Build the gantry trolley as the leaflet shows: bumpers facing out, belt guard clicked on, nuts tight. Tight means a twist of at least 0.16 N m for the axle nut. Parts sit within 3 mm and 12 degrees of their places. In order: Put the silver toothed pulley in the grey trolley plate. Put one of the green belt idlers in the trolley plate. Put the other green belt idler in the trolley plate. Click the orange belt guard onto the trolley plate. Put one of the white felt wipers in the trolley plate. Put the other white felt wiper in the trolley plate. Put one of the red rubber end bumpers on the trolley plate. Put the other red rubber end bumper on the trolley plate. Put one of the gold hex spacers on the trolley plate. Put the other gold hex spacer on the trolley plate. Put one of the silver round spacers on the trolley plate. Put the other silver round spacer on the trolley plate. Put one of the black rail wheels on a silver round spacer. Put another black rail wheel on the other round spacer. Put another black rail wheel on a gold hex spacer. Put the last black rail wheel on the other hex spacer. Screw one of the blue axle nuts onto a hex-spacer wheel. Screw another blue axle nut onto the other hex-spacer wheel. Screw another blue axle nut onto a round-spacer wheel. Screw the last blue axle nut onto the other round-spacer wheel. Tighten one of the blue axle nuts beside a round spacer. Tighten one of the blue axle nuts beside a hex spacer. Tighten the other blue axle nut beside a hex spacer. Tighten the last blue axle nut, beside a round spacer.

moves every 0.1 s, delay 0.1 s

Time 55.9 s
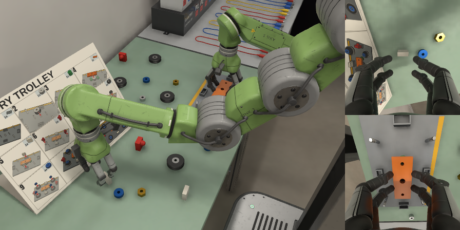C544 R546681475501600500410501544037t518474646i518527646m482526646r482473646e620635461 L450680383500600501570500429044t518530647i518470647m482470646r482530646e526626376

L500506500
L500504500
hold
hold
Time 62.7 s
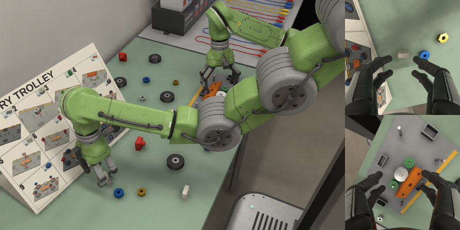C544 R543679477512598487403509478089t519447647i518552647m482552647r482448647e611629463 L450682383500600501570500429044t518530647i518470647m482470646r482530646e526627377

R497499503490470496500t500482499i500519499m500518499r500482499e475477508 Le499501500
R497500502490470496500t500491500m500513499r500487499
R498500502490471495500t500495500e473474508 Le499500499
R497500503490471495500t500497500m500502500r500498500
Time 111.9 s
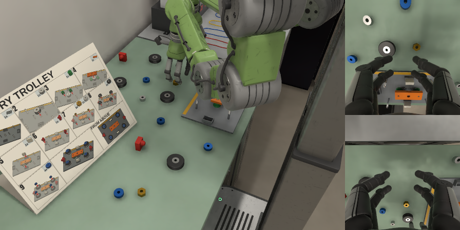C544 R515675537500600500591500458053t518466646i518535646m482534646r482466646e569616482 L504676487500600499543501590043t518529647i518470647m482472647r482529646e526624414

B528504500
B520503500
B511501500
hold
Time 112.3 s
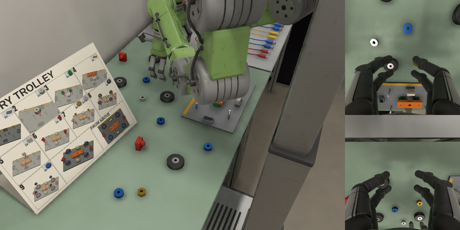C544 R502675541500600500591500458053t518466646i518535646m482534646r482466646e557616486 L491676491500600499543501590043t518529647i518470647m482472647r482529646e513624418

hold
hold
hold
hold
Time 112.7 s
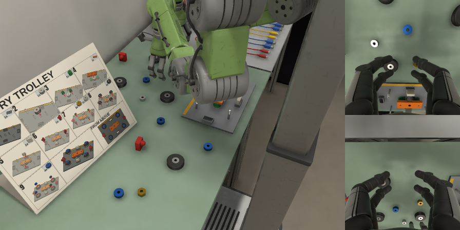C544 R503675541499600501591501458053t518466646i518535646m482534646r482466646e556616486 L492675491499600499543501590043t518529647i518470647m482472647r482529646e513624418

R485501498500496500500t500501500i500499500m500499500r500501500 L496500489
R471502495500492500500t500504500i500495500m500496500r500505500 L494499477
R455503492500488500500 L491499466
R442503490500485500500t500502500 L489498461
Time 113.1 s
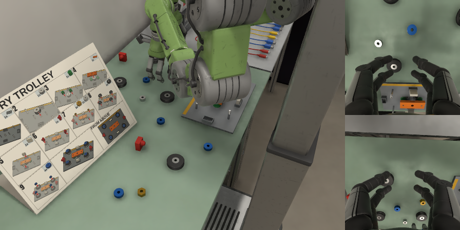C544 R496676541500600500593500464051t518467646i518534646m482533646r482467646e553616488 L490675487500600499543501590043t518529647i518471647m482471647r482529646e514625414

R434503490500483501500t500506499i500491498m500491499r500508498 L490499466
R432503490500483501500t500501500i500499500m500499500r500501500 L493501476
R434500491500483501500t500504499i500494499m500495499r500506499 L497501488
R440497492501485502500t500498501i500503501m500503501r500497501
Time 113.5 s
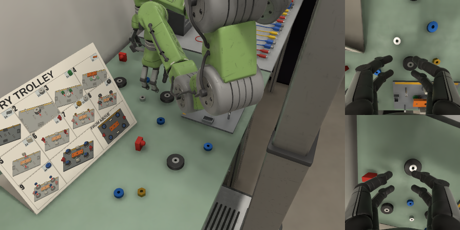C544 R466678536501600499599499490039t518472646i518527646m482527646r482473646e528611498 L486675472500600500543500590043t518529647i518471647m482471647r482529646e516626403

R454497493501490502500i500503501r500497501 L501500500500500500500
R470499495500494502500 L501500499
R486502497
R498504498
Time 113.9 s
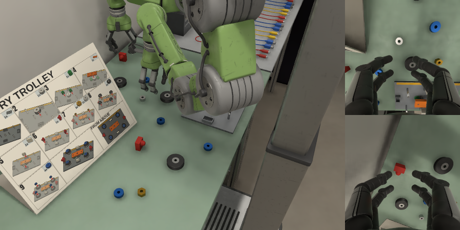C544 R448678534501600499600499504043t518470647i518529647m482529647r482471647e516607501 L485675472500600500543500590043t518529647i518471647m482471647r482529646e516626403

R502505499
hold
R500501500
hold
